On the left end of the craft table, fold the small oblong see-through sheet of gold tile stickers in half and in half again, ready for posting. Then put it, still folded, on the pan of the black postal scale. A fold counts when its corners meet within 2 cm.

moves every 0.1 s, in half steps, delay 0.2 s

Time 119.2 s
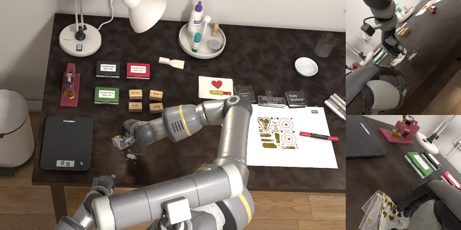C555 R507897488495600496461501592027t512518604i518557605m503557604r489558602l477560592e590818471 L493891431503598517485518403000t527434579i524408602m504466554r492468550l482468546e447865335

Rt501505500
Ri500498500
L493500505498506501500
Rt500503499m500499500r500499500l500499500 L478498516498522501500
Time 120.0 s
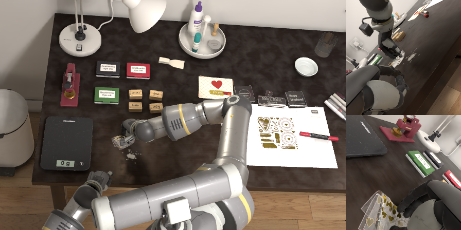C555 R507897488495600497461501592021t513522604i518556605m503556604r489552602l477553592e590818471 L487890437505599516466516407000t527434579i524408602m504466554r492468550l482468546e441858338

Rr500499500 L475500532498520501500
L480500535498520501500e487470534
L481500536500518500500e492472537
L480502535500518500500
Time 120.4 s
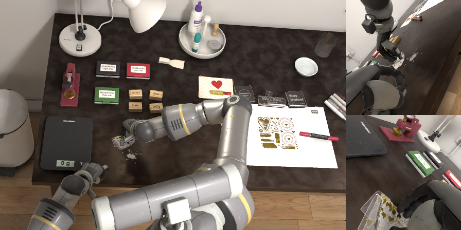C555 R507897488495600497461501592021t513522604i518555605m503556604r490551602l477552592e590818472 L482890444507599514452515413000t527434579i524408602m504466554r492468550l482468546e438851345

L485500537500520500500
L492502539498520501500
L497504539498518501500
L497504539500518500500
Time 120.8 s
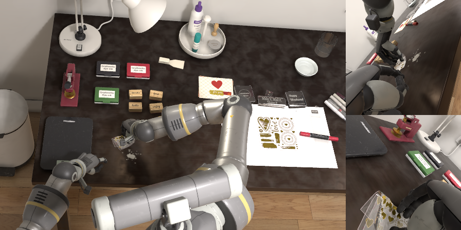C555 R507897488495600497461501592021t513521604i518555605m503556604r490551602l477552592e590818472 L479890451509599512442515420000t527434579i524408602m504466554r492468550l482468546e439847354

L503506545500522500500
L514508559499528503500
L528512562499528503500
L536514553500518500500
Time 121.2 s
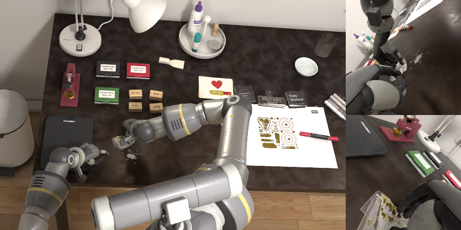C555 R507897488495600497461501592021t513521604i518555605m503556604r490551602l477552592e590818472 L481892461510599510428514432000t527434579i524408602m504466554r492468550l482468546e446846367

L533516539500510500500
L526518527e531494534
L519520519e518492521
L510520511e511494513
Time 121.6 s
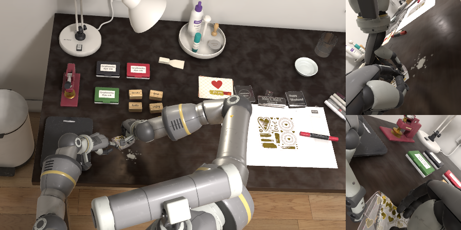C555 R507897488495600497461501592021t513521604i518555605m503555604r490551602l477552592e590818472 L488895470511599508422514439000t527434579i524408602m504466554r492468550l482468546e456845378

L504520505e508498506
L501518502e505500502
L501516502e503500503
L500514500e501498502
